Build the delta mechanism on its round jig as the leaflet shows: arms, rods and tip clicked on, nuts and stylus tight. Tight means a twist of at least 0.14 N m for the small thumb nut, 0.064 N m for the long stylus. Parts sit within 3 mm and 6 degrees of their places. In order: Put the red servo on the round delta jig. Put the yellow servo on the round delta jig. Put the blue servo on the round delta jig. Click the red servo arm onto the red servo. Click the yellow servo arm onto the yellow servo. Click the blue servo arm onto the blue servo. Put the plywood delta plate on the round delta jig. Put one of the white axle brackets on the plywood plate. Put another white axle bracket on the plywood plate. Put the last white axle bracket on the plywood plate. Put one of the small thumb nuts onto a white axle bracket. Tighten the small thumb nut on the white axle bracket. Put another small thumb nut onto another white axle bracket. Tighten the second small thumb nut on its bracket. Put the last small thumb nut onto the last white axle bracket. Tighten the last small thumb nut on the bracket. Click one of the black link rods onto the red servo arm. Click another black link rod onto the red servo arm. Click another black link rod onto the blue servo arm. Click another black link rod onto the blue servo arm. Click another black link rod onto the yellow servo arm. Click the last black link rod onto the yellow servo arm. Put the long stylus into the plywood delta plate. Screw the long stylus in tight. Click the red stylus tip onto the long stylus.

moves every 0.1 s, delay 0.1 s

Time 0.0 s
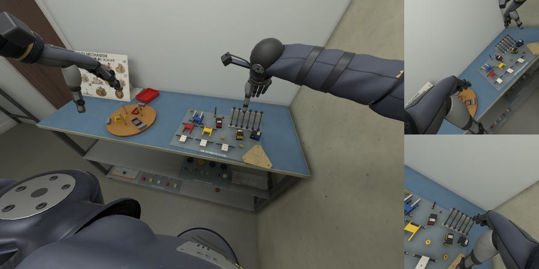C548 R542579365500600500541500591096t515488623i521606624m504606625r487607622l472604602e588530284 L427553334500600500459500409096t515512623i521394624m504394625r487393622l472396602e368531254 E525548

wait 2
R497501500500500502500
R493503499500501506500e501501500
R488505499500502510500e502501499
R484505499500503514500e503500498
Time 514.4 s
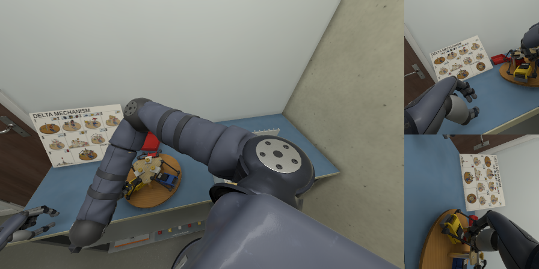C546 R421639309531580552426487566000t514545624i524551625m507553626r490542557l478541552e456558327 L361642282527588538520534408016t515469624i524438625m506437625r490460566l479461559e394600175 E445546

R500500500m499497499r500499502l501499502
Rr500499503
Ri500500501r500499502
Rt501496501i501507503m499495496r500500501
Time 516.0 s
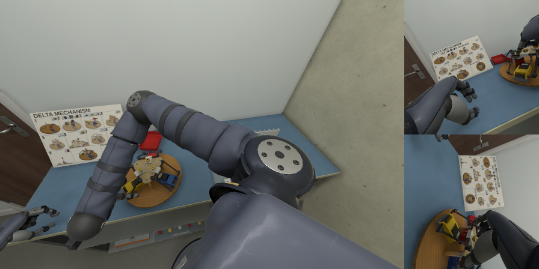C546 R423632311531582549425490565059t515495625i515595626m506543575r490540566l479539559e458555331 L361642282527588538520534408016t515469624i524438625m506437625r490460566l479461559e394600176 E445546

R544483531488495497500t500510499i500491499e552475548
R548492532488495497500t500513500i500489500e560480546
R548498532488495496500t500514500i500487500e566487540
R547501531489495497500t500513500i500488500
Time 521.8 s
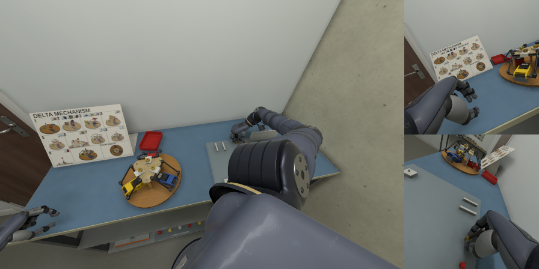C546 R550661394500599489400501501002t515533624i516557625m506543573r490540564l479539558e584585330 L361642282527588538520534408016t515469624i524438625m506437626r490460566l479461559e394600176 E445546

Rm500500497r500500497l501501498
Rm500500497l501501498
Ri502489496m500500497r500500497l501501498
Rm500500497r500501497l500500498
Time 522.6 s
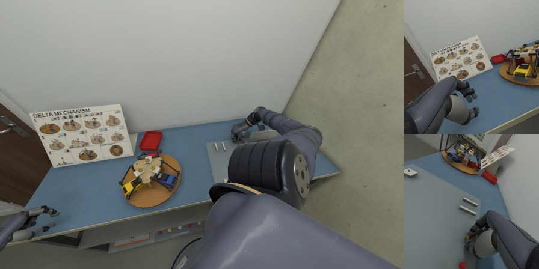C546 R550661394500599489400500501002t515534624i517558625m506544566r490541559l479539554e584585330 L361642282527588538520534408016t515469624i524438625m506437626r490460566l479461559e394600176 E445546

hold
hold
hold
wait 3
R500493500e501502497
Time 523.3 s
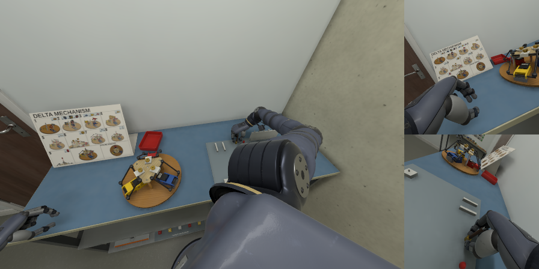C546 R550661394500599489400500501002t515534624i517558625m506544566r490540559l480538554e584585330 L361642282527588538520534408016t515469624i524438625m506437625r490460566l479461559e394600176 E445546

R499485499e504501495
R494475496500496500500e506495495
R487468492500492500500
R474467488500490500500
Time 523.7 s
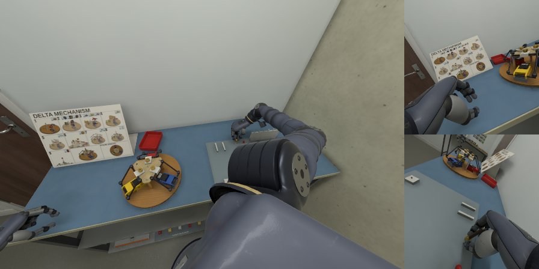C546 R548653393501599489400500497002t515534624i517558625m506544566r490540559l480538554e585585328 L361642282527588538520534408016t515469624i524438625m506437625r490460566l479461559e394600176 E445546

R463472483500488500500e505486502
R457479479499488500500e502488504
R454484477499488501500
R453488477499488501500
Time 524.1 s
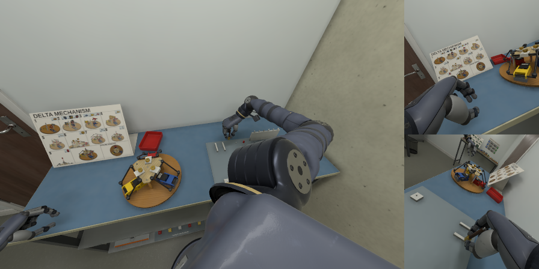C546 R533642385503599489402501480002t515534624i517558625m506544566r490540559l480538554e587579329 L361642282527588538520534408016t515469624i524438625m506437626r490460566l479461559e394600176 E445546

R453490477500488501500
R453490477500488501500
R454490477499488501500e486480523
R454490477499488501500e481468529
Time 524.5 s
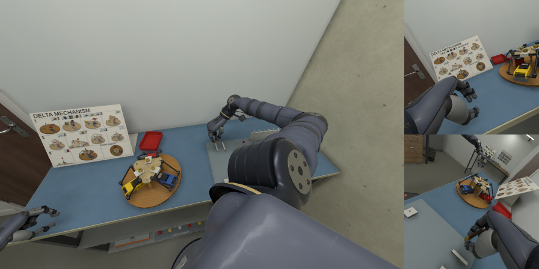C546 R512637375504599490407500462002t515534624i517558625m506544566r490540559l480538554e584575335 L361642282527588538520534408016t515469624i524438625m506437625r490460566l479461559e394600176 E445546

R453491477500488501500e476462531
R453491477500488501500e470462532
R453490477500489501500
R452490476499489501500
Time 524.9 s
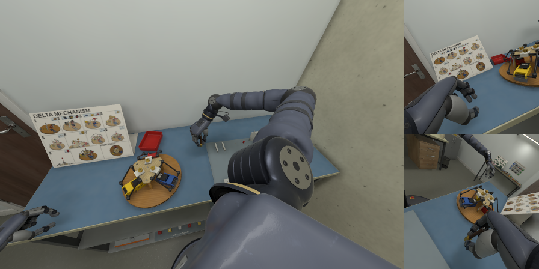C546 R492633364506599490416500446002t515534624i517558625m506544566r490540559l480538554e574560348 L361642282527588538520534408016t515469624i524438625m506437626r490460566l479461559e394600176 E445546

R452490477499488501500e459485523 Le500500500
R453491477500488501500e459494521
R452492475500488501500e457497518
R452490476500488501500e452496516
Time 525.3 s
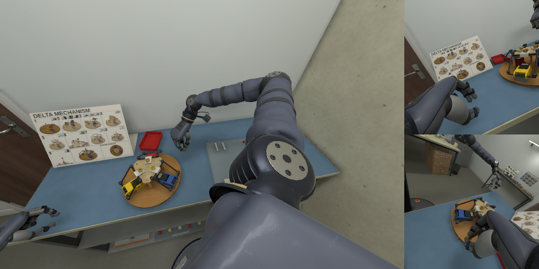C546 R471629354507599491427499432002t515534624i517558625m506544566r490540559l480538554e556553358 L361642282527588538520534408016t515469624i524438625m506437626r490460566l479461559e394600176 E445546

R453490477499488500500
R453491477499488501500
R453493477500488501500
R453498476500488501500e444497502
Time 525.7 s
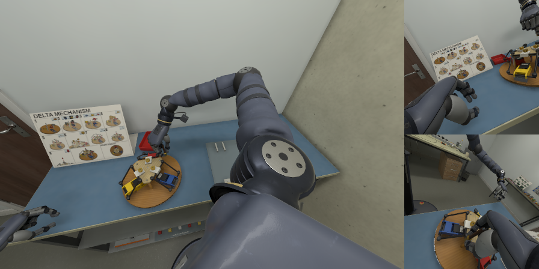C546 R451626344508599491441498419002t515534624i517558625m506544566r490540559l480538554e535551363 L361642282527588538520534408016t515469624i524438625m506437625r490460566l479461559e394600176 E445546

R455503477500489501500e445499498
R466512483500490500500
R478518490500492500500
R490517495
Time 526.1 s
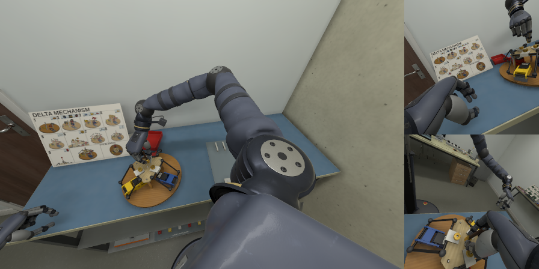C546 R434628336510599493455498411002t515534624i517558625m506544566r490540559l480538554e512551363 L361641282527588538520534408016t515469624i524438625m506437626r490460566l479461559e394600176 E445546

R499512499500499501500
R501506501
R501502500
hold
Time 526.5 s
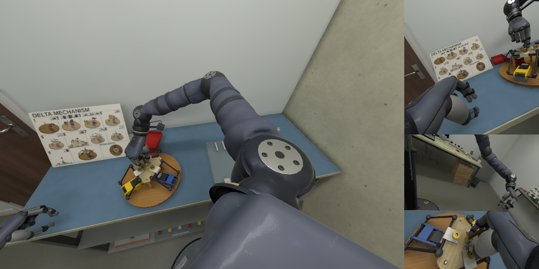C546 R432632335509599493457497410002t515534624i517558625m506544566r490540559l480538554e507554362 L361641282527588538519534408016t515469624i524438625m506437625r490460566l479461559e393600175 E445546

hold
hold
hold
hold
R500501500
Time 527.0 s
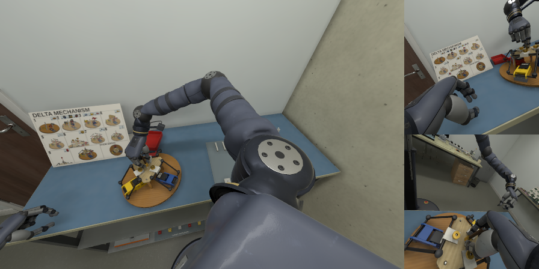C546 R433632335509599493457498410002t515534624i517558625m506544566r490540559l480538554e507554362 L361641282527588538520534408016t515469624i524438625m506437626r490460566l479461559e394600175 E445546

R500502500
R500505500
R500507500
R500506500
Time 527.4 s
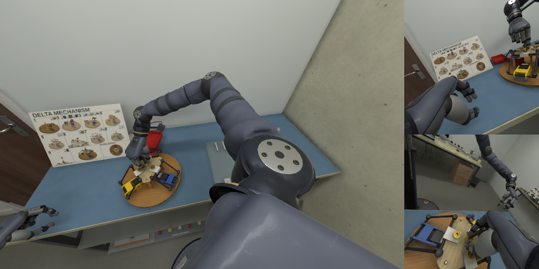C546 R433633335509599493457498410002t515534624i517558625m506544566r490540559l480538554e507555362 L361641282527588538520534408016t515469624i524438625m506437625r490460566l479461559e394600175 E445546

R500503500
R501501500
hold
hold
R501500501501522500500
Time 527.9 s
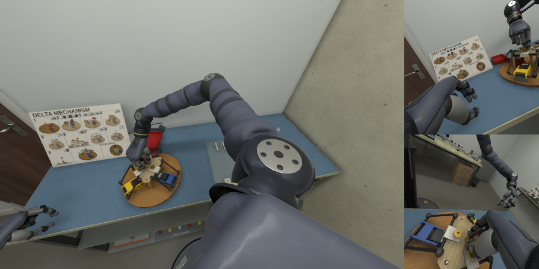C546 R433635335509599493457498410002t515534624i517558625m506544566r490540559l480538554e507556362 L361641282527588538520534408016t515469624i524438625m506437625r490460566l479461559e394600175 E445546

R501501501501544500500e535486506 Le500500500
R502500501500546501500
R502500501500540501500e516475500
R501501500500535500500
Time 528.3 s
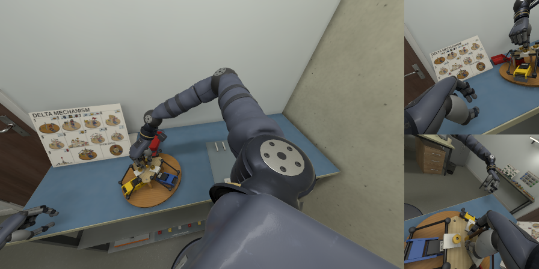C546 R432635335505599490420498440001t514535624i517558625m506544566r490540559l480538554e517551364 L361641282527588538519534408016t515469624i524438625m506437625r490460566l479461559e393600175 E445546

R500500500500525500500
R501500500500516500500e488473495
R501500500500512500500e493484497
R501500500500511500500e499495499
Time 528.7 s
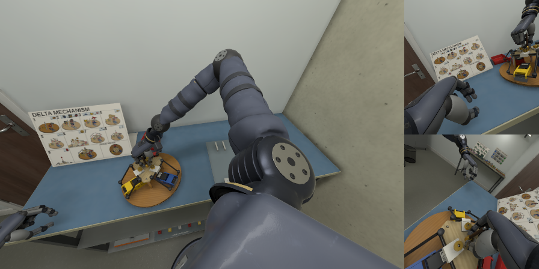C546 R433635335501599489403498475001t514535624i517558625m506544566r490540559l480538554e516538362 L361641282527588538520534408016t515469624i524438625m506437625r490460566l479461559e394600175 E445546

R501500500500511500500
R501500499500511500500
R500500500500511500500
R501500501500511500500
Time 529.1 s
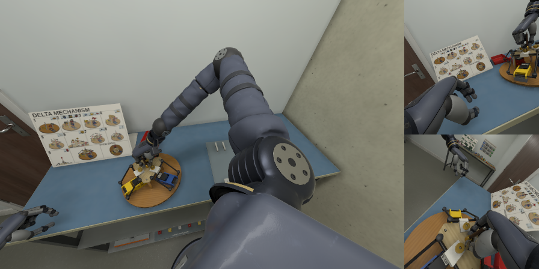C546 R433635335499599489400498491001t514535624i517558625m506544566r490540559l480538554e518539362 L361641282527588538520534408016t515469624i524438625m506437625r490460566l479461559e394600175 E445546

R501500500500511500500
R501501500500515500500
R501501500500526499500
R501500500500537499500
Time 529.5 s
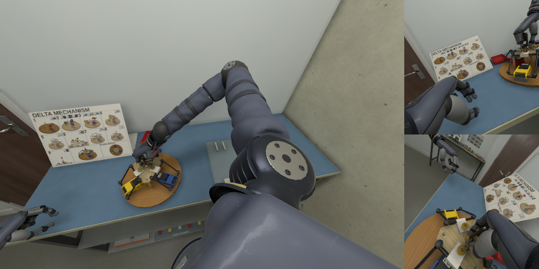C546 R433635335497599489400498509001t514535624i517558625m506544566r490540559l480538554e524548364 L361641282527588538520534408016t515469624i524438625m506437625r490460566l479461559e394600175 E445546

R501500500501545500500e487522500
R501500500501551501500
R501500499501554500500t502507498l499500500e457515496
R501500499500554500500
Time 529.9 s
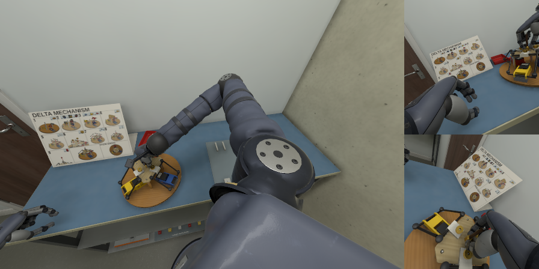C546 R433635335491599493426498567001t514534624i517558625m506544566r490540559l480538554e519558364 L361641282527588538520534408016t515469624i524438625m506437625r490460566l479461559e393600175 E445546

R500500499500554499500e446514487
R501500498500554499500l501500500e447511484
R500500498501554498500t502509498i501491497
R500500498501554498500e461518481
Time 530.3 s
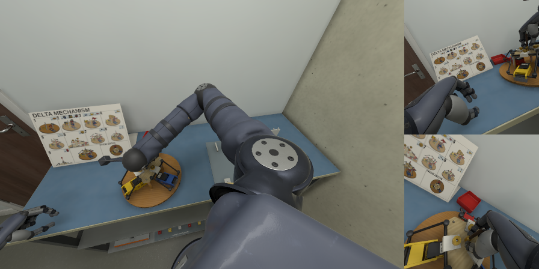C546 R433635335488599501497499600002t514533624i517557625m506544566r490540558l478538554e498564359 L361641282527588538520534408016t515469624i524438625m506437625r490460566l479461559e394600175 E445546

R500500498500540499500
R500500499500519499500
hold
R501500500
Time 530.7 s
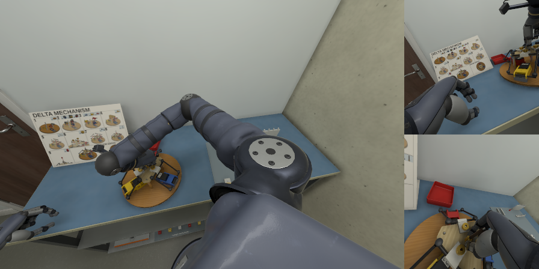C546 R433635335491599507551498586002t513533624i517557625m506544566r490540558l479538554e488570353 L361641282527588538520534408016t515469624i524438625m506437626r490460566l479461559e394600175 E445546

hold
hold
Rt502506499i501493498
Rt500502500i500498500
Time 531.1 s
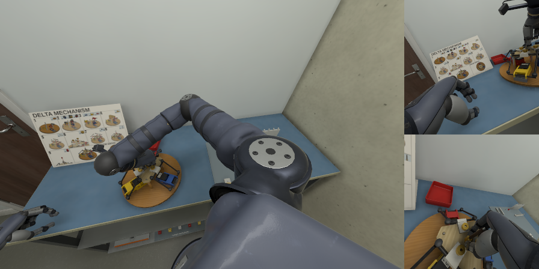C546 R433635335492599507551498586003t514533625i517558626m506544566r490540558l479538554e487570353 L361641282527588538520534408016t515469624i524438625m506437625r490460566l479461559e394600175 E445546

Rt500499500i500501500
R500500500t500498500i500502500
Rt500497499i500503499
Rt500497500
Rt500498500i499503500
Rt501500500m500500502r500500502l500500502
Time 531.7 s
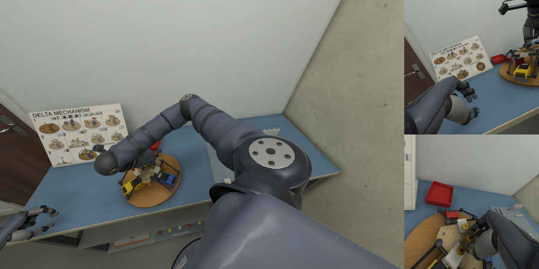C546 R433635335492599507551498586007t513530624i517561625m506544566r490540558l479538554e487570353 L361641282527588538520534408016t515469624i524438625m506437625r490460566l479461559e394600175 E445546

R500499500
R500494500499500500500i499501500m500500502e501494502
R500491500498495501500m500500502r500500502l500500501e503483505
R500494500498477501500m500500505r500500503l500501502e511478509
R501498501499459500500t501500500m500500505r500501503l500501503e524479514
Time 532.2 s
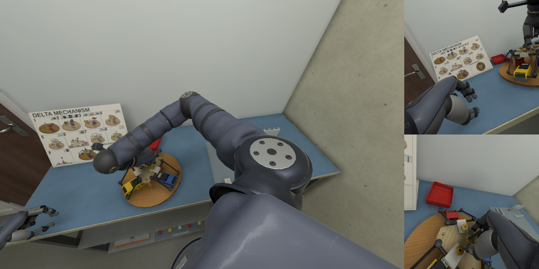C546 R433633335491599506548499588008t514530624i516563625m506543568r490540561l479538556e488567354 L361641282527588538520534408016t515469624i524438625m506437625r490460566l479461559e394600175 E445546

R501500501500451500500m500500504r500501503
R501499502500449500500m500500502r500500502
R500499502500449500500r500500502
R500500501499449500500m500500501l501500501
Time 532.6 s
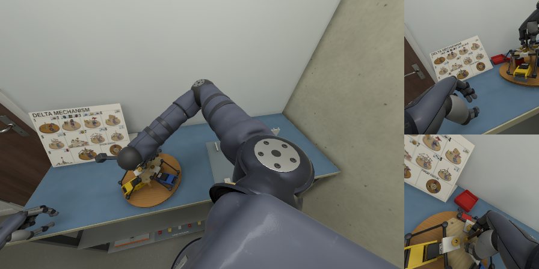C546 R433633335490600498483500599008t515530624i515563625m507543573r490541564l478539559e500559360 L361641282527588538520534408016t515469624i524438625m506437625r490460566l479461559e394600175 E445546

R499500500499449501500r500499501e548488508
R499499500499450501500
R499499501500453501500
R500500501499455501500e520484500 Le501500500
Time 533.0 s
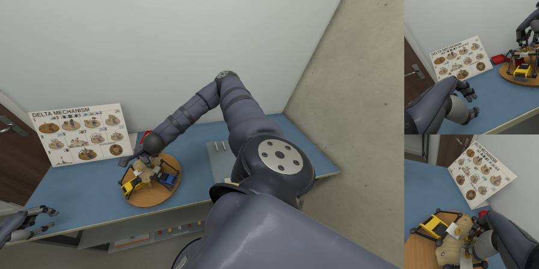C546 R433632335495600491420501559008t515530624i515563625m507543574r490540566l479539560e520554364 L361641282527588538520534408016t515469624i524438625m506437625r490460566l479461559e393600175 E445546

R499500501499464501500
R499499502499475501500
R499500501499481500500t499499501
R499500501500482500500
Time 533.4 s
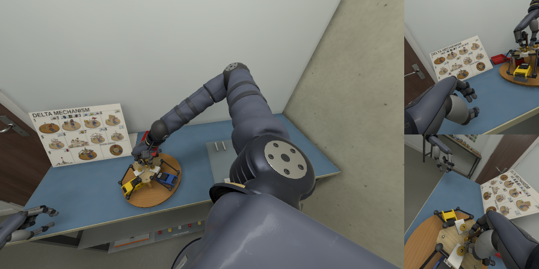C546 R433633335499599489400500510007t516531624i515563625m507543574r490540566l479539560e524548364 L361641282527588538520534408016t515469624i524438625m506437625r490460566l479461559e394600175 E445546

R499500501500481500500t499499501
R499500501500481500500e493496499
R499500501500480501500
R500500499500478500500e507527503
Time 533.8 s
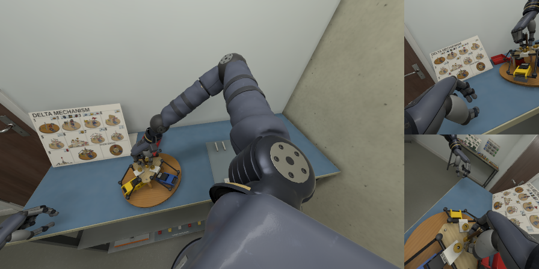C546 R433633335502599490402501482008t515530625i515563625m507543574r490540566l479539560e520542363 L361641282527588538520534408016t515469624i524438625m506437625r490460566l479461559e394600175 E445546

R500499499500478500500t500500499e506531503
R500500499500478500500
R500500500500470500500e492529499
R499500499500458500500
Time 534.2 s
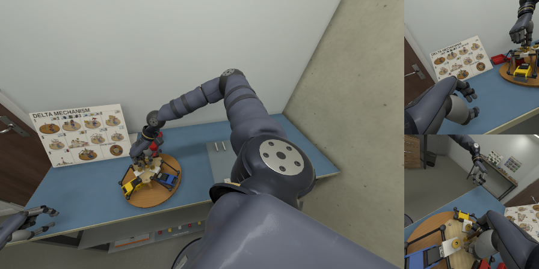C546 R433633335506599491412501452008t515530624i515563625m507543574r490540566l479539560e521554364 L361641282527588538519534408016t515469624i524438625m506437625r490460566l479461559e394600175 E445546

R499500499499451500500
R498500499499449501500e456509493
R499500498500449501500
R500499498501449500500
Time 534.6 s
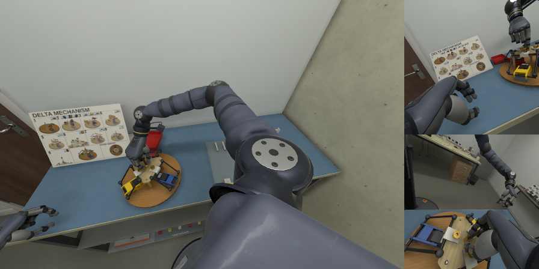C546 R433633335510599495462499407008t515530624i515563625m507543574r490540566l479539560e509562362 L361641282527588538520534408016t515469624i524438625m506437625r490460566l479461559e394600175 E445546

R501499498501448500500e453499484
R501500499501449500500
R500501500501464499500e468492486
R500505501501485499500
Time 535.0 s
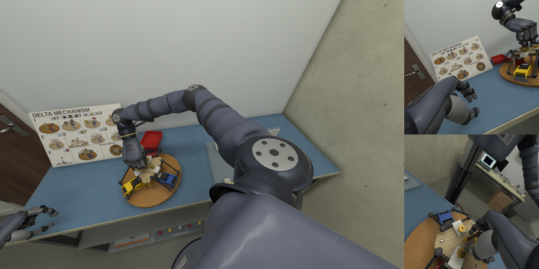C546 R433633334509600502537499407008t515530624i515563625m507543574r490540566l479539560e490563356 L361641282527588538519534408016t515469624i524438625m506437625r490460566l479461559e394600175 E445546

hold
R501502501
R501500501501500500500
Rt501500501
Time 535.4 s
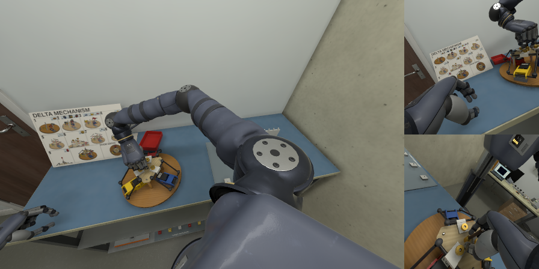C546 R433634335509600504549499413008t514530624i515563625m507543574r490540566l479539560e486562354 L361641282527588538520534408016t515469624i524438625m506437625r490460566l479461559e394600175 E445546

R500500500i500499500
R500501500t501504500i500495500
R500503500t501505500
Rt501506500i501495500
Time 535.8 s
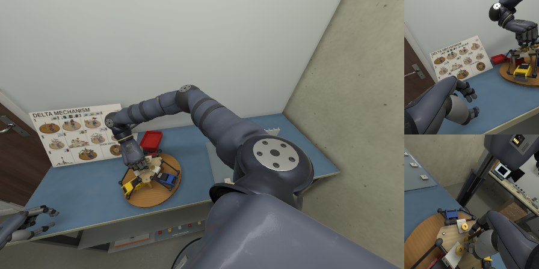C546 R433634335509599505549500413006t514531625i516562625m507543574r490540566l479539560e486562354 L361641282527588538520534408016t515469624i524438625m506437625r490460566l479461559e394600176 E445546

R500501500t500501500i500499500
R500501500500515500500t501504498i501495498m500500499l500500499
R500501501500535500500t501508497i501490497m500500497r500500497l500500498
R501500502500547500500t501512496i502489496l501500497e537499516
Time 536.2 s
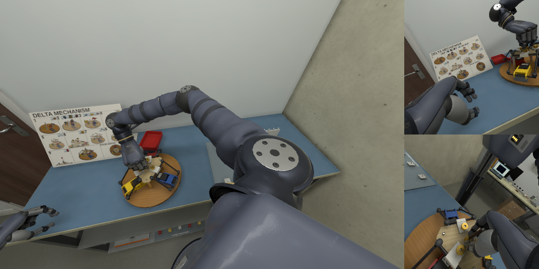C546 R433635335510599504541500409003t515533625i516559626m507543574r490540566l479539560e488563355 L361641282527588538520534408016t515469624i524438625m506437625r490460566l479461559e394600176 E445546

R501500502500551500500t501511497m500500497r500500497
R501500502500551500500t502511497i502489496m500500497r500500497l501500497
R501500502500551500500m500500497r500500497e549492512
R501500501500550501500m500500497r500500497l500500498
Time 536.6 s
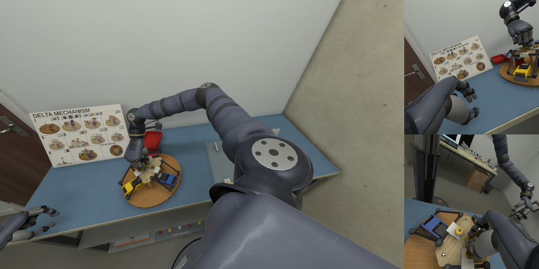C546 R433635335511599497470500405001t513535624i516558625m507543570r490540562l480539556e505563361 L361642282527588538520534408016t515469624i524438625m506437625r490460566l479461559e394600176 E445546

R501500501500549501500t503510497m500500497r500500497l500500498
R501500501500543501500e529483503
R501500501500533500500m500500497r500501498l500501498
R501500501500525500500e507480500
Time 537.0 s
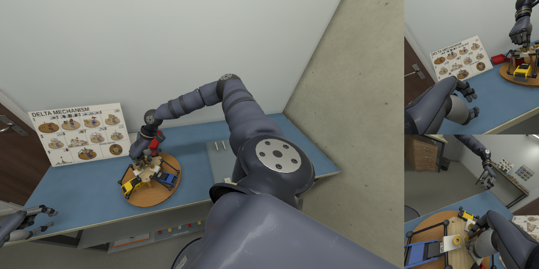C546 R432634335506599491415500447001t514535624i516558625m507543567r491540559l479539554e521556364 L361640282527588538520534408016t515469624i524438625m506437625r490460566l479461559e393600175 E445546

R501500501500523500500
R501500500500523500500m500501498r499501499l500501499e498479499
R502500500500523500500
R502500499500522500500
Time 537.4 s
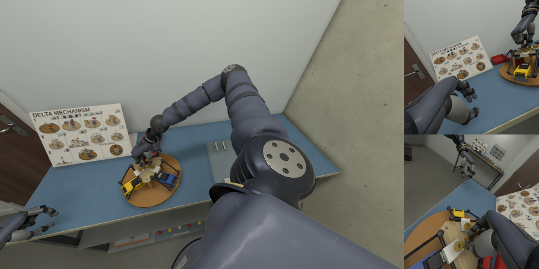C546 R433635335502599489402500481001t515535624i516558625m507544564r491541558l479540552e523548364 L361641282527588538520534408016t515469624i524438625m506437625r490460566l479461559e394600176 E445546

R501500500500522500500t503510497m500501499r500501499l500501499
R501500500500522500500
R502500500500528499500
R501500500500537499500r500502499
